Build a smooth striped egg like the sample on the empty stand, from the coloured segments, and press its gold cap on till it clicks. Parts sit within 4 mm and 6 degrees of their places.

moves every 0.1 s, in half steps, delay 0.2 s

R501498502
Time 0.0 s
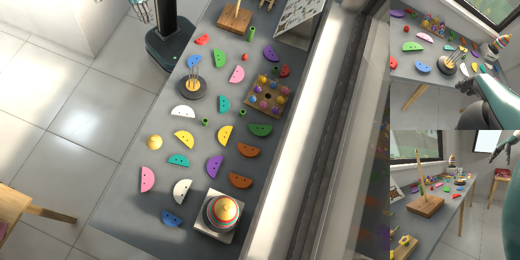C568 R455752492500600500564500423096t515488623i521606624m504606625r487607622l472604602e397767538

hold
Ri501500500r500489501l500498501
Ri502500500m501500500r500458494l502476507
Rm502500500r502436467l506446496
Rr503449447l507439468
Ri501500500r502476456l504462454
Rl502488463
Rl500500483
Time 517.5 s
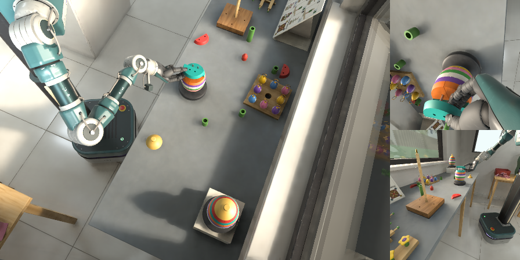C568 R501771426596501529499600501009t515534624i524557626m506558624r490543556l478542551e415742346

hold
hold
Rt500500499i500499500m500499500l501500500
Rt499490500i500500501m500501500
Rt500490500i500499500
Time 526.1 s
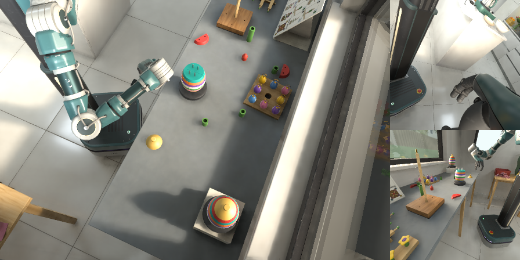C568 R463776421499600501445498583051t515514624i524580626m506580625r490540566l479539560e416740353

B543547502
B545549502
B546551502
B547551502
B547551503
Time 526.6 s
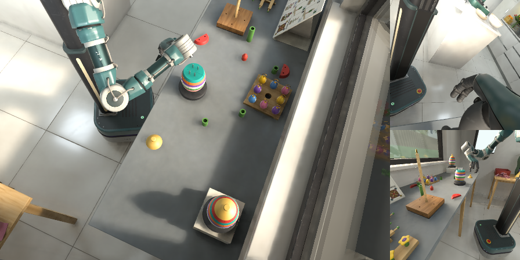C568 R485776449499600501444498583051t515514624i524580626m506580625r490540566l479539560e437739379

B546549502
B543547502
B541545502
B538542502
B534537501
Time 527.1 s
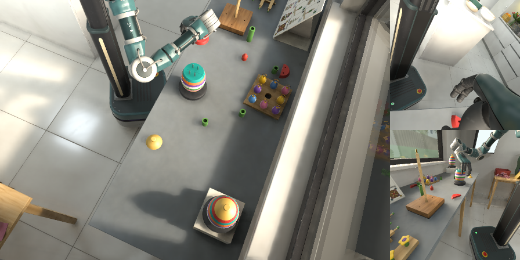C568 R508776479499600501444498582051t515514624i524580626m506580625r490540566l479539560e460739409

B529532501
B524526501
B519520501
B513514501
B507508501
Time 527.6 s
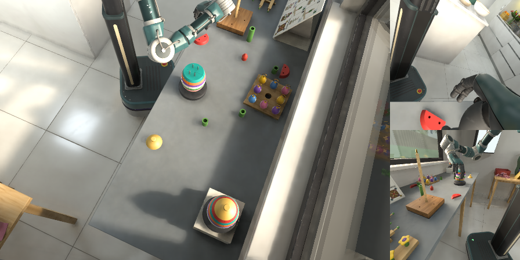C568 R522776499499600501443498582051t515514624i524580626m506580625r490540566l479539560e476739430

hold
hold
hold
hold
hold
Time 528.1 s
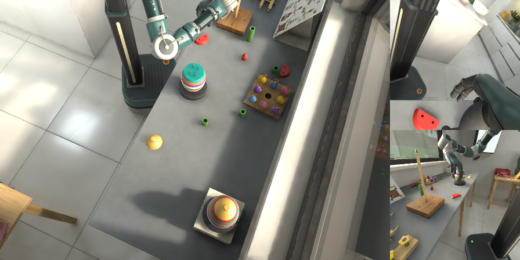C568 R524776502499600501443498582051t515514624i524580626m506580625r490540566l479539560e480739434

hold
hold
hold
R496510502
R496524502
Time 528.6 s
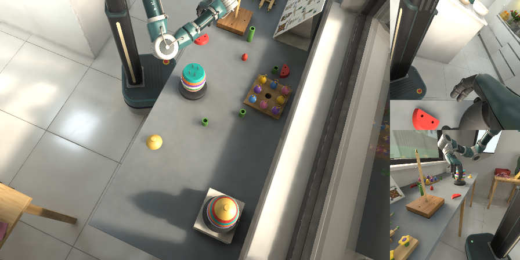C568 R525776502499600501443498582051t515514624i524580626m506580625r490540566l479539560e480739435

R496538502500498500500
R496548502
R496562502
R496572500499498498500
R498566501
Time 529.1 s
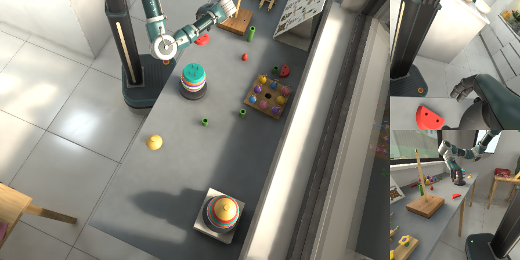C568 R524788502498600501442498582051t515514624i524580626m506580625r490540566l479539560e478742436

R496554502
R498540501
R498528501
R499514503
R499504503
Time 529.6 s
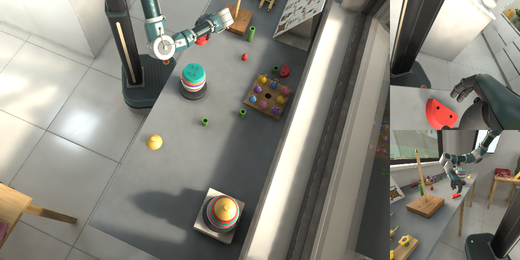C568 R524801502499600501442499581051t515514624i524580626m506580625r490540566l479539560e476745439

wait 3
R498502501
R498506501
R498508501
R499510503
R497510503
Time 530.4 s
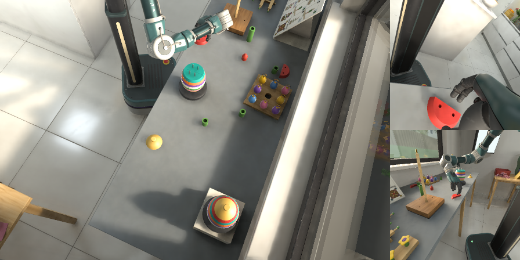C568 R524803502499600501442499581051t515514624i524580626m506580625r490540566l479539560e476746439

R497508503
R498508501
R498510501
R498510501
R497508503
